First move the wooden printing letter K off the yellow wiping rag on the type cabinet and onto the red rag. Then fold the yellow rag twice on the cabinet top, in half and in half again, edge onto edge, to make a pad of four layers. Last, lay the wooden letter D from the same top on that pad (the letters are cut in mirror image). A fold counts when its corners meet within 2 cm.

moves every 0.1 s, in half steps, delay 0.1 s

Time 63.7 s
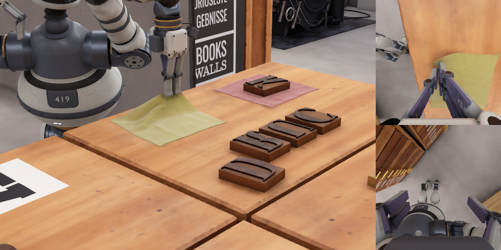C522 R376599643500600500400500499120e318572661 L489622609500600500565500424002e442570658

L511472487
L506486494
hold
L500500500
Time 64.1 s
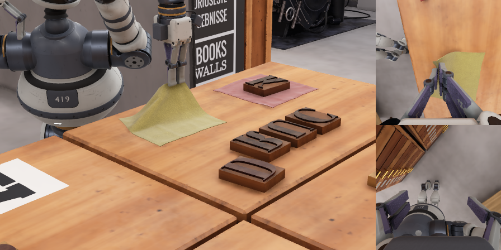C522 R376599643500600500400500499120e318572661 L491615607500600500565500424002e447569657

hold
hold
L513498486
L530496470500498500500
L551500452500496500500
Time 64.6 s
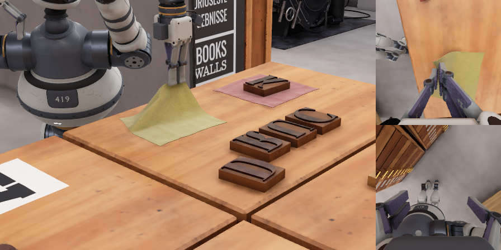C522 R376599643500600500400500499120e318572661 L492615606500600500565500424002e448569656

L561504441497496501500
L562518437496498501500
L557530439492498497500
L546540448491500497500
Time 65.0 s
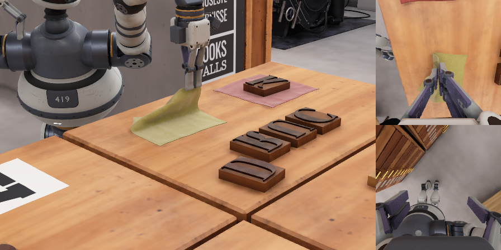C522 R376599643500600500400500499120e318572661 L502616595500600501566500425002e466576649

L536542458491500497500
L528540468491500497500
L521534476492500497530
L513520486
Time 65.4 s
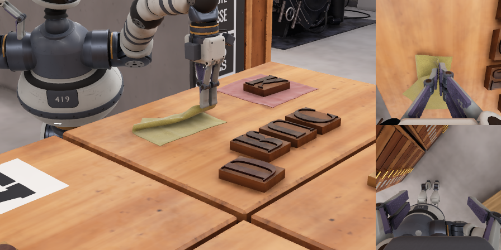C522 R376599643500600500400500499120e318572661 L510624587502600496566495425002e475584644

hold
L501500498
hold
hold
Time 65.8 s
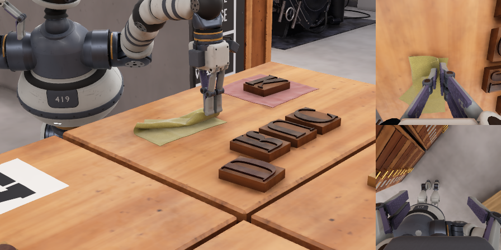C522 R376599643500600500400500499120e318572661 L512626585502600494566494425014e476585644

hold
hold
L500498500
L497484501496500499500
L494472504495502496500
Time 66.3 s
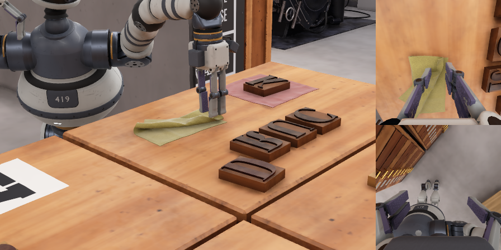C522 R376599643500600500400500499120e318572661 L512626585503600494566494425032e475585644

L479468505497512497500e473482505
L462478506501524498496
L439490506504538499500
L421500508506550500493
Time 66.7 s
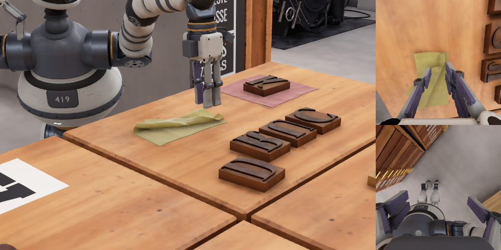C522 R376599643500600500400500499120e318572661 L508621586503600491560491420032e470582645

L409504511508558501500
L409504511510560501500
L412504509510558501497
L419504508508552501497e449496507
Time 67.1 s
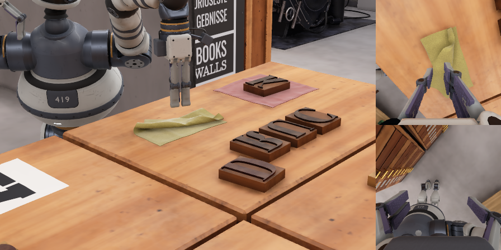C522 R376599643500600500400500499120e319572661 L491621588501600495526495404025e457577648

L436504507506542500500
L456502504506528500500
L480500504504514501500
L493500502
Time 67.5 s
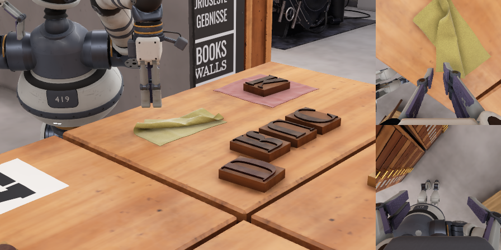C522 R376599643500600500400500499120e318572661 L478622589501600499496499400022e449576649

hold
hold
hold
L504510495500502500500
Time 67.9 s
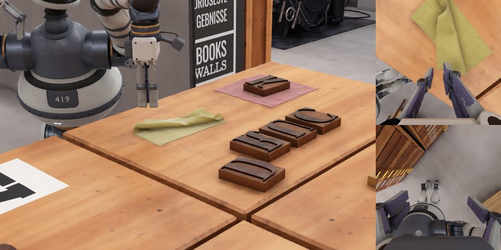C522 R376599643500600500400500499120e318572661 L477622589500600500494500400022e449576650

L508522490
L509534486500504500500
L509536486500504500500
L505532491
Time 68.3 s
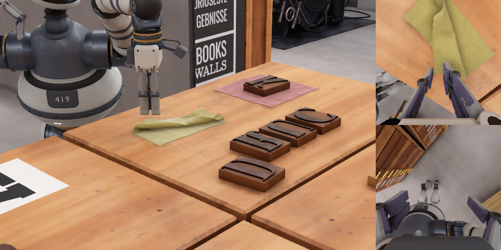C522 R376599643500600500400500499120e318572661 L478627587500600500492500400022e449577648

L503526497
hold
L500506500
hold
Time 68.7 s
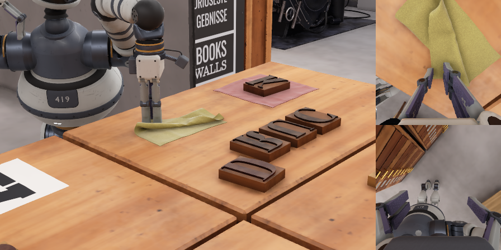C522 R376599643500600500400500499120e318572661 L479631586500600500491500400022e449579647

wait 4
L500504500
L500506500
L500508500
L500510500
hold
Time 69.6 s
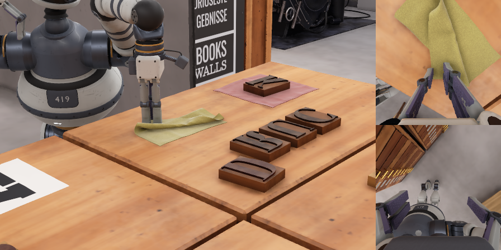C522 R376599643500600500400500499120e318572661 L479631586501600500491500400022e449579647

L500508500502500501494
L499506497
L499506497502500501490
L499508496
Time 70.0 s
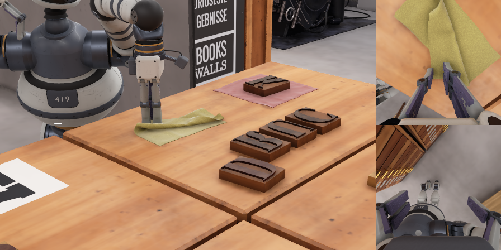C522 R376599643500600500400500499120e318572661 L479631586501600500491500400022e449579647

L499508496501500503490
L501506498501500503493
L501506498500500500494
L501504498500500500500
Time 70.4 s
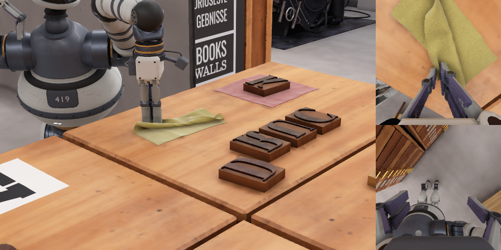C522 R376599643500600500400500499120e318572661 L479632586500600500491500400005e450579647

L499506497
L499506496
hold
hold
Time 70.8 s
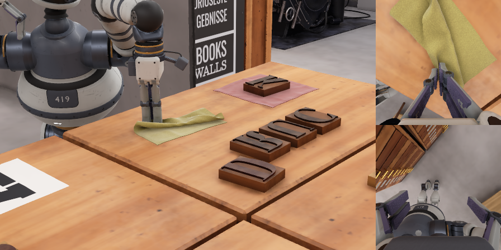C522 R376599644500600500400500499120e318572661 L479632585500600500491500400003e450579646

hold
L503484492500496500500
L503468486500490500500
L505458480497482501500
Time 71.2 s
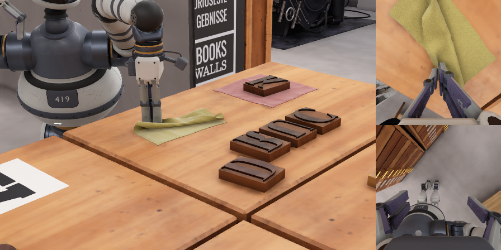C522 R376599643500600500400500499120e318572661 L478631585501600500492500400003e451580646

L503462478495478502500
L507466475489472500500
L507470473485466501500
L506474470483464500500
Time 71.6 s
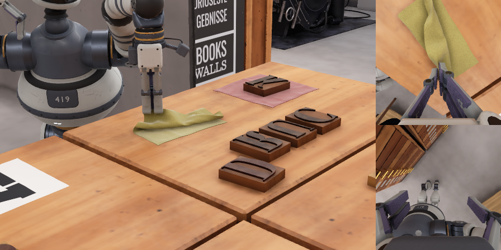C522 R376599643500600500400500499120e318572661 L479623580501600496507496400003e457582644

L506480470483464500500
L507488467484464503500
L506494464484464503500
L507502462483464505500
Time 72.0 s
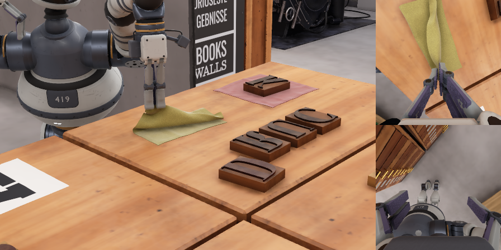C522 R376599643500600500400500499120e318572661 L481619574502599485532485406003e459582644

L509510463482464504500
L509518461483468505500
L508524460486472504500
L508528465489480502500
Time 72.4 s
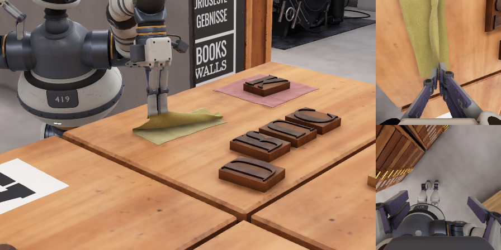C522 R376599643500600500400500499120e318572661 L482620567504597475554477419003e459584643

L506526470490486503528
L502518482493492502500
hold
hold
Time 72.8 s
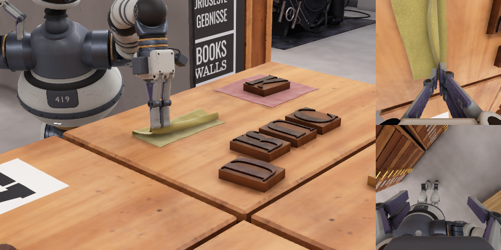C522 R376599643500600500400500499120e318572661 L483625561505595470563474427003e460587641

hold
hold
L500502500
L496510499502500501500
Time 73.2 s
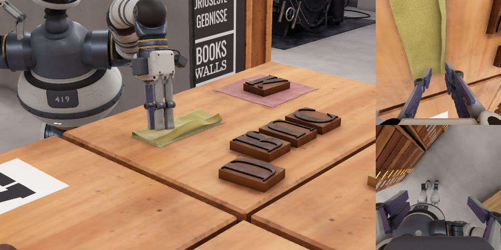C522 R376599643500600500400500499120e318572661 L483626561505595469563473427031e459587641

L494518494504500501500
L504516482498500499500
L517506474491500497500
L528498469482500496500
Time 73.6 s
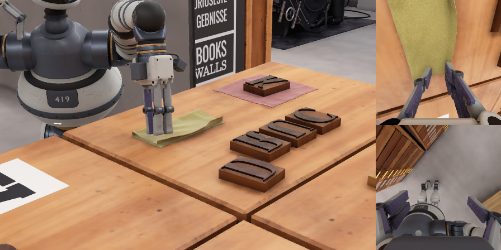C522 R376599643500600500400500499120e318572661 L483628559505595470564474427031e461589639

L531492466480500495500
L524480473482500496500
L517466483485502495500
L512458496489508494500
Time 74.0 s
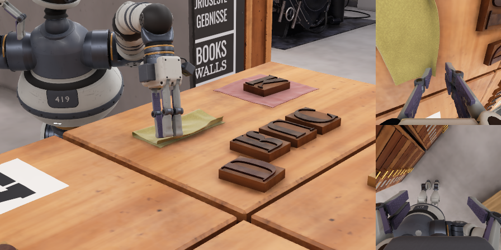C522 R376599643500600500400500499120e318572661 L488627553508591460563464431031e463590639

L516460508494516494500
L525476526503534491500
L532492543513552488500e518482515
L534502554517560487500e526486511
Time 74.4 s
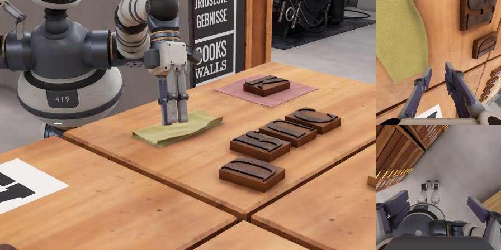C522 R376599643500600500400500499120e318572661 L492619555506589455552458425031e465586642

L535502557520562486503e532492511
L535506557520562486500e537496509
L535502557520564486500e537500509
L535506559520564486500e532502507
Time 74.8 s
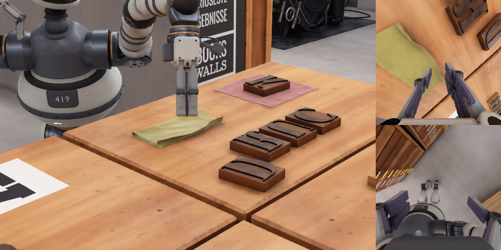C522 R376599643500600500400500499120e318572661 L499619566499594465511466407031e471583644

L535502559518562485500
L535504559520562486500
L535502559520564484500
L537504557522562485500
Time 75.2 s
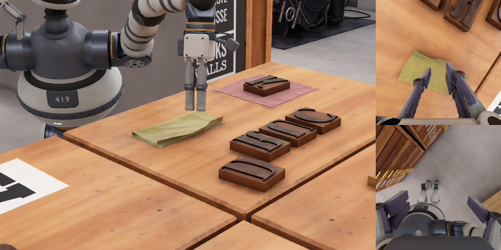C522 R376599643500600500400500499120e318572661 L506620577496598478466478408034e476582646

L536504555522560486500
L530504547518550490500
L523504538514540490500e509488510
L513502524509524493500e512484513
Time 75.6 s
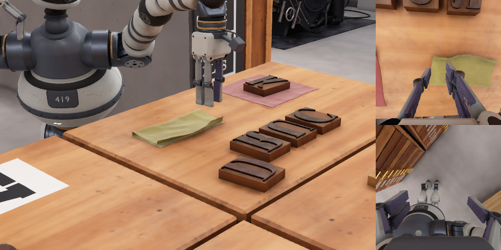C522 R376599643500600500400500499120e318572661 L513621588499600493431494428034e480582647

L507500511506512496500
hold
hold
hold
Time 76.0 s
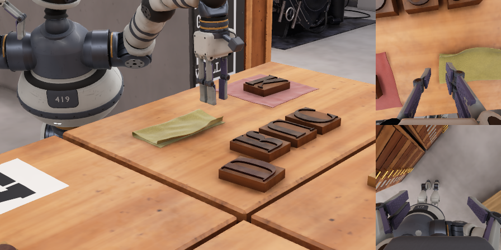C522 R376599643500600500400500499120e318572661 L515621591502600497423499436034e481581649

L491510495500496500500
L484522490501492503500
L477534486503490503500
L477540486505490504500
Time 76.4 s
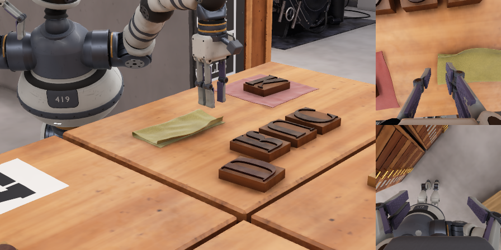C522 R376599643500600500400500499120e318572661 L513623590501600498425499434034e480581648

L482538490504492501500
L493530495
L498516499
hold
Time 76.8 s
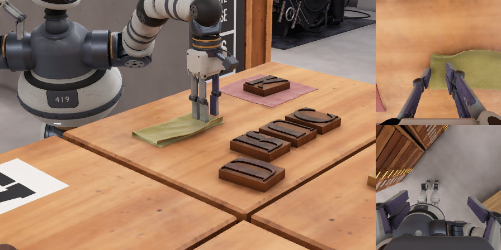C522 R376599643500600500400500499120e318572661 L510630588500600500428500430034e478583646

L500500500
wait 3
L500502500
L500504500
L500506500
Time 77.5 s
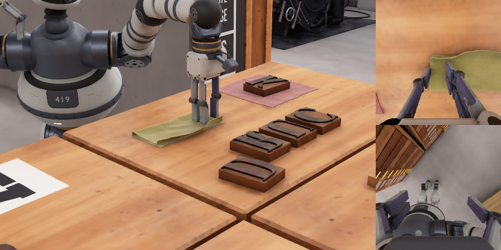C522 R376599643500600500400500499120e318572661 L510631588500600500428500430034e478582647

L500508500
hold
hold
L500508500502500501494
hold
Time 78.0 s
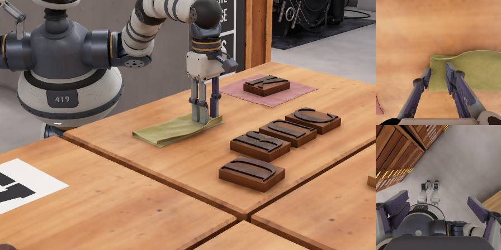C522 R376599643500600500400500499120e318572661 L510631588500600500428500431034e477582647

L499508497500500500490
L497508497500500500490
L497508497500500500490
L499508497502500501490
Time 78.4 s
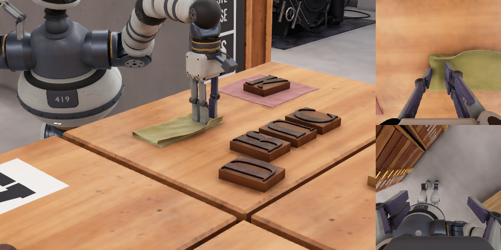C522 R376599644500600500400500499120e318572661 L510631588500600499428500431024e477582647

L499506497502500501490
L499506497502500501491
L499506497500500500493
L499506497
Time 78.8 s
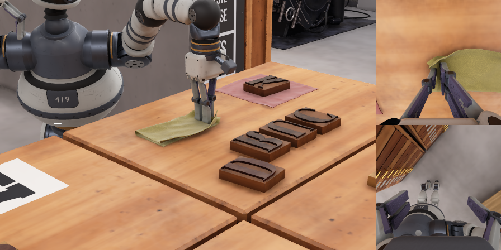C522 R376599643500600500400500499120e318572661 L509632587500600500428500431007e478583646

L497506497
hold
L497508497
hold
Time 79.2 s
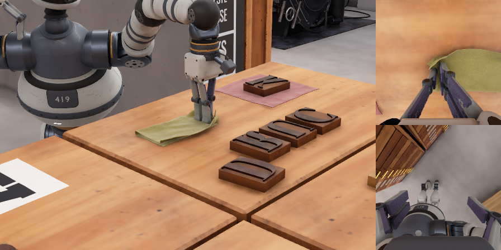C522 R376599643500600500400500499120e318572661 L509632587500600500428500431007e477583646

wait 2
L496486494498500499500
L489470488494500498500
L479450480489500496500
L469442474485500495500
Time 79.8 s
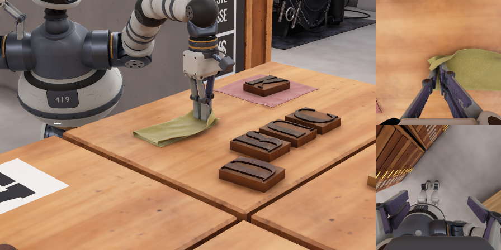C522 R376599643500600500400500499120e318572661 L508629586501600498428500431006e477582646

L459442465480500495500
L455452459479500495500
L460466463482500496500
L469478472486500497500
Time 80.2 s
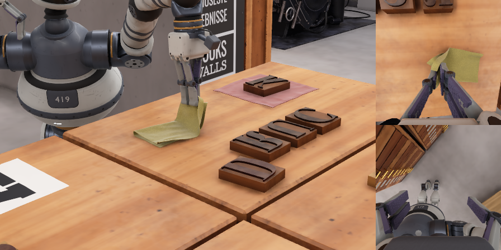C522 R376599643500600500400500499120e319572661 L501618579505599486428494431006e473579647

L483490483
hold
hold
hold
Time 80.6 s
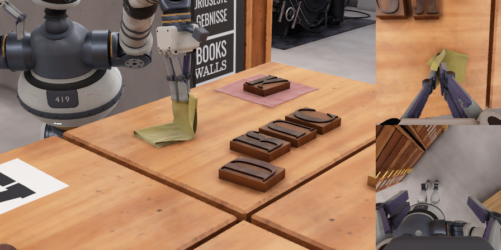C522 R376599643500600500400500499120e318572661 L496615576506598480428491432006e470578648

hold
L501500490495510496500
L502500477492520493500
L495502471490522492500
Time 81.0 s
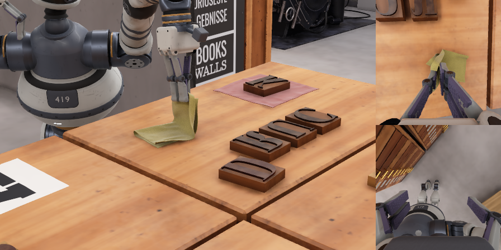C522 R376599643500600500400500499120e318572661 L496615574507597478425490435006e470578648

L490508469491516495500
L475518470492510497500
L464526468496504501500
L463532472
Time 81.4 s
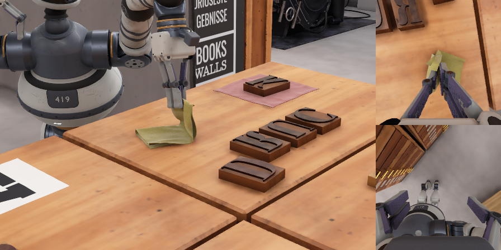C522 R376599643500600500400500499120e318572661 L493618568507596472418489443006e469579647

L467532474497500501500
L473530480
L478522484499500502500
L488512492499500502500
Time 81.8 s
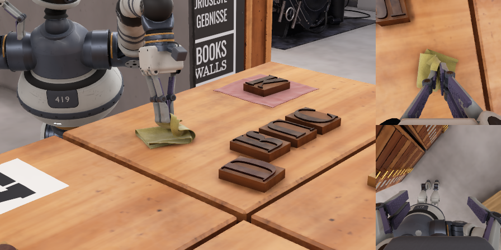C522 R376599643500600500400500499120e318572661 L487624564506596471418488444006e465582644

hold
L500500500
hold
hold
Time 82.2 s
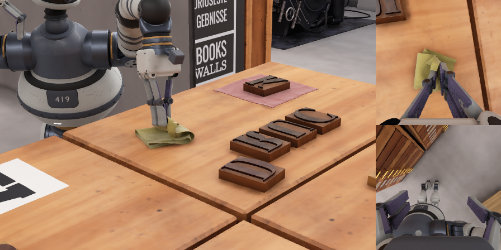C522 R376599643500600500400500499120e318572661 L486625563506596471418488444006e465583644

hold
L495500496501514496500
L489502494503528492539
L491502495502522494500
hold
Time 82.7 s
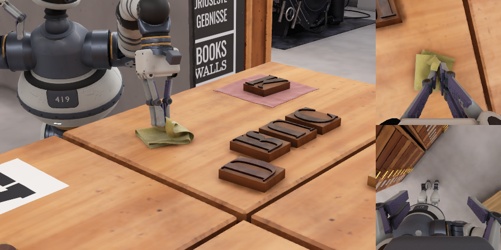C522 R376599643500600500400500499120e318572661 L485625562505596471413490451006e465584643

L500500500500502500500
hold
hold
hold
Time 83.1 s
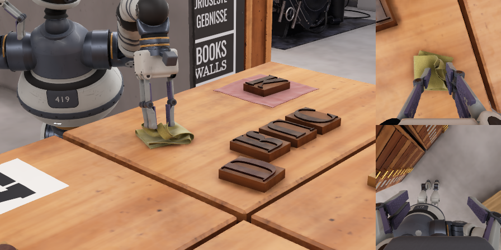C522 R376599643500600500400500499120e318572661 L484625562505596471411491455046e466585642

hold
hold
hold
L493506491496500501500
L485512482494500500500
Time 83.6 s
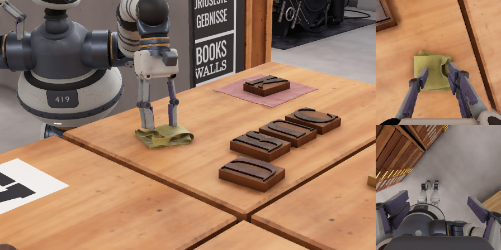C522 R376599643500600500400500499120e318572661 L484625562505596471411491455046e466585642

L474512478494500500500
L469508481494500500500
L465504484493500502500
L464502483495500502500
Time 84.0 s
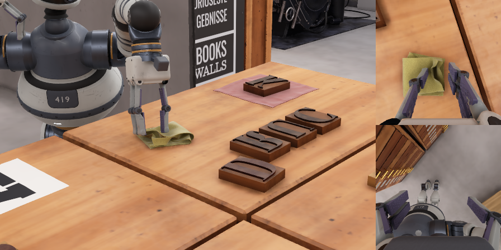C522 R376599643500600500400500499120e318572661 L479627558505594467411489455046e463585642

L464502483495500502500
L466500482495502502500
L472484488493502502500
L484466492491500501500
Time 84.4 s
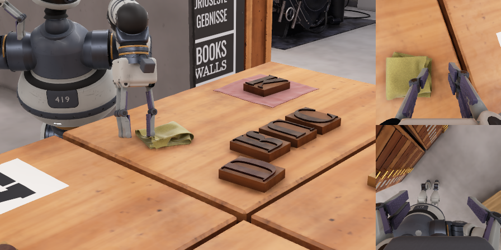C522 R376599643500600500400500499120e318572661 L472627555503593464411486456046e460586641

L491458497489500500500
L492464497492500499500
L496478499
L498492499498500499500
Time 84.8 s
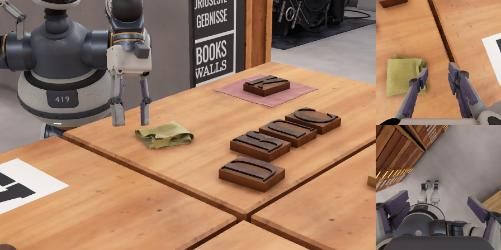C522 R376599643500600500400500499120e318572661 L470620554503591458411483457046e459583643

hold
hold
hold
L516498503499504508500
